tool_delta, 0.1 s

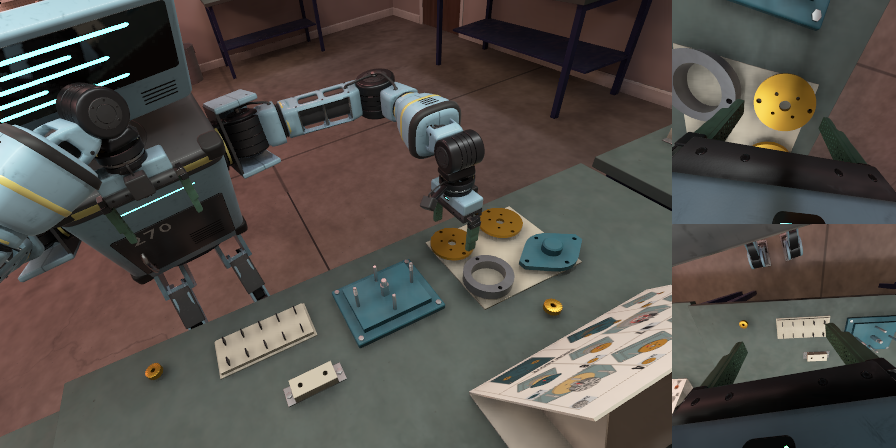R -372 378 484, 0 100 0, 84 0 54, 110. L 171 611 607, 0 100 0, -42 0 91, 105. Base. Camera 676, -11 67 74, 99 16 0

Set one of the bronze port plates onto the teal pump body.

R500500500 L500500501500500499500
